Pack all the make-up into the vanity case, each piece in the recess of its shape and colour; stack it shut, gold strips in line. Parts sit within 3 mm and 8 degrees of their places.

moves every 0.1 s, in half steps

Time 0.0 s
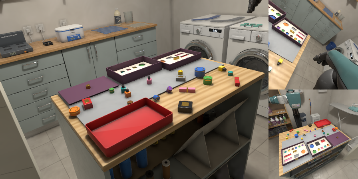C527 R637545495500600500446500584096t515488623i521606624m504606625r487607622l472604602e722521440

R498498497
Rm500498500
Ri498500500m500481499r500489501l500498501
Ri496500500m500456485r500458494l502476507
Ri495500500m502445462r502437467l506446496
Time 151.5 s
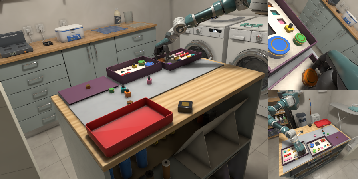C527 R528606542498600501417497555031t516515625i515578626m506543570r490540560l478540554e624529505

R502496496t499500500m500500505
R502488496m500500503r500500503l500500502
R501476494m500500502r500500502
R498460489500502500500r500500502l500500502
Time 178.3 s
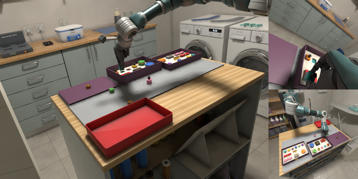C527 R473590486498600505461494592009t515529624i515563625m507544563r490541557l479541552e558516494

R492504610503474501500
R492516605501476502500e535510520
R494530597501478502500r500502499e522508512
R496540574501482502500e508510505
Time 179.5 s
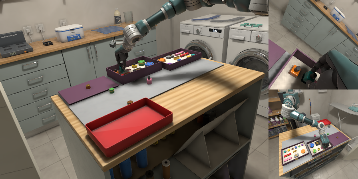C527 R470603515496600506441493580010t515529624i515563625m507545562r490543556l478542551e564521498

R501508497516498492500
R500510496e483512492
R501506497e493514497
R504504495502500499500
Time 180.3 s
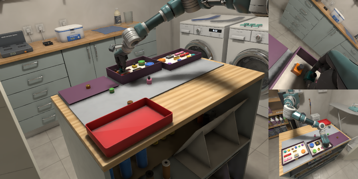C527 R470606514499600508440493579009t515530624i515564625m507545562r490543556l478542551e562523497

R503502505487498501500
R503502501
R503502501497500502500
hold
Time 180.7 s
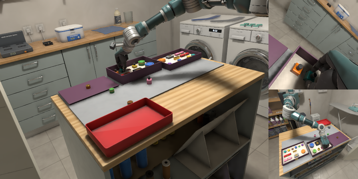C527 R470607515498600502439497579010t515529624i515564625m507545562r490543556l478542551e563524497

R503498498
hold
hold
R503500498t500508498i501493498
R503502498t500503499i500498499
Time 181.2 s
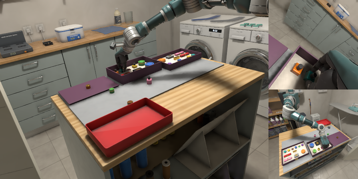C527 R470607515497600502439497579010t515529624i515564625m507545562r490543556l478542551e564524498

Rt500499500i500501500
R504496495t500498500i500501500
R504486495t500498500i500501500
R502476496i500501500
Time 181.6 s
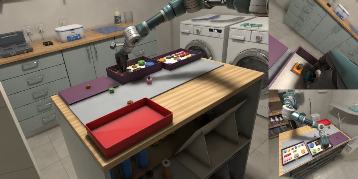C527 R470606515497600502439497579013t515527624i515566625m507545562r490543556l478542551e564524498

R502458492500506500500
R501446483500512500500t500499500m500500502r500499501l500499501
R496448460500522500500i500501500m500499506r500499502
R491460439499532498500t500499500i500502500m500498507r500498506l501498505
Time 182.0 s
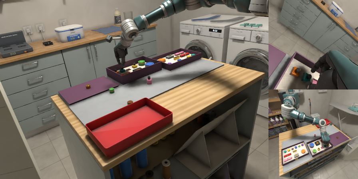C527 R470596510498600502449497586014t515526624i515567625m507544566r490542557l478541552e564521498

R487474420499538498500m500499507r500499504l501499504
R485484417499540498500t500499500m499500505r500498507l501498504
R486490416499540498500m499501504r500499505l500500504
R489494417499540498500m500500502l500500504
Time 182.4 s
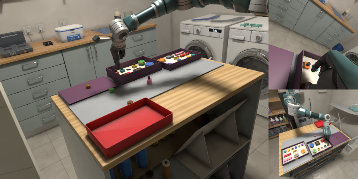C527 R467593493499600501474498597015t515526624i515569625m506543573r490540565l479539558e553520491

R489500417500540500500m500500502r500500502l500500502
R487504418500540500500l500500501
R487508418498540501500
R487512418497540499500
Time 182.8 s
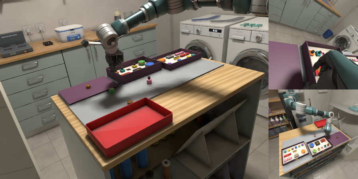C527 R464595477499600501503499600015t515526624i515569625m506543574r490540566l478539559e541521479

R488516422497538499500
R490520430500534500500
R494524442500528500500
R496526457500522500500
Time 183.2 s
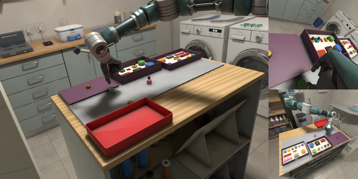C527 R462600463500600500526500597015t515526624i515569625m506543574r490540566l478539559e531525467

R498524475500514500500
R500520488500506500500
R502512496
hold
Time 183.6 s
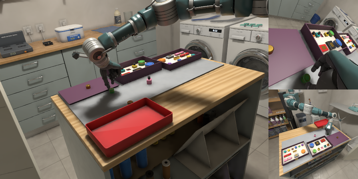C527 R462604461500600500530500595015t515526624i515569625m506543574r490540566l478539559e529528462

hold
R504502500498500501500t500497500i500503500
R502508499
R502516499
R503520498
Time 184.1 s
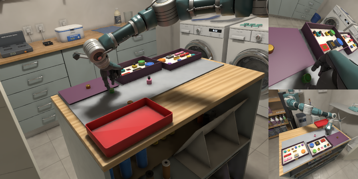C527 R461605461500600499530501595019t514523624i515571625m506543574r490540566l478539559e529529462

R503520498
R503516498
R502512499
R502508499
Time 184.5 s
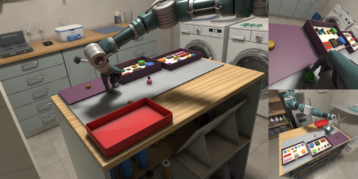C527 R462609461500600499530501595020t514523624i515572625m506543574r490540566l478539559e529531461

hold
R503500498
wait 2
Rt501505500i500496500
Rt500510500i500490500
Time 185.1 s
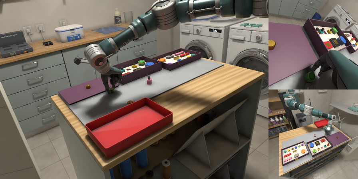C527 R462610461500600499530501595019t514523624i515572625m506543574r490540566l478539559e529532461

Ri500489500
Rt500502500i500498500
Rt501505498i501495498m500500498r500501498l501500498
Rt502510497i502491497m500500497r500500497
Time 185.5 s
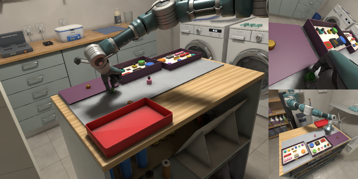C527 R462610461500600499530501595010t515529624i515565625m506543574r490540566l478539559e529532461

R503492498m500500497l501501497
R503482498t501510498m500500497r500500497
R506466501i501491498m500500497r500500497l501500498e500476504
R510450505m500500497r500500497l500500498e504470514
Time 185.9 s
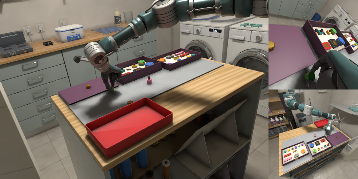C527 R462607461500600499530501595008t515531624i516565625m506543570r490540562l479540556e529529462

R527440516i501490497m500500497r500500497l500500498
R552442536
R574450555500498500500m500500497r500501497l500501498
R586466566
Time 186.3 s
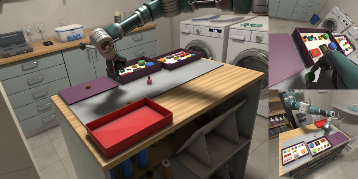C527 R470596469499600500530501596008t515531624i516564625m506544566r490540559l479540554e537522475

R591480567499498498500m500500497l500501498
R591490567499498498500m500501498r499501499
R591496567
R592498569502498499500
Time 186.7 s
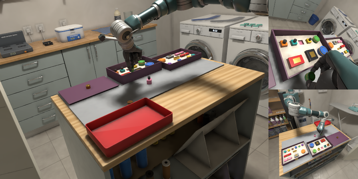C527 R489593483499600499528501596009t515531624i516564625m506544563r490542557l478541552e554520492

R592498569502498499500m500501499r500501499l500501499
R592498569
R593500571499498498500
R593500571
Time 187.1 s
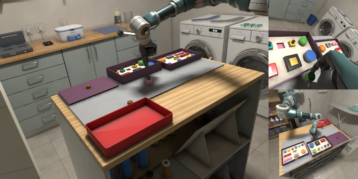C527 R507593498500600499527501596009t515531624i516564625m506545562r490542556l478542551e575521503

R592500569500498500500
R592500569502496499500
R592500569
R594502568e612522504
